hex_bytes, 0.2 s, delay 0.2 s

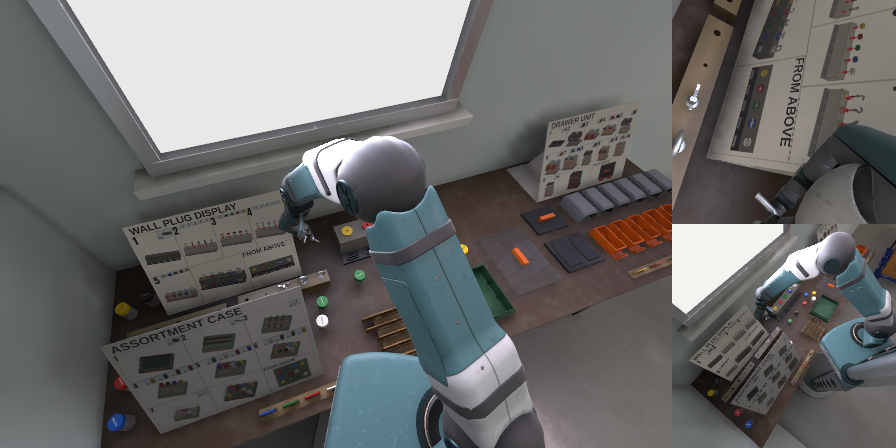R -86 735 480, 48 88 7, -86 45 26, 0, tips 15 37 124, 16 53 126, 7 44 66. Base. Camera 910, 0 82 58, 100 0 0

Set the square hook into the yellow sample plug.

72D79582C78F8F7A18FFF800800800800800800800800800800800800
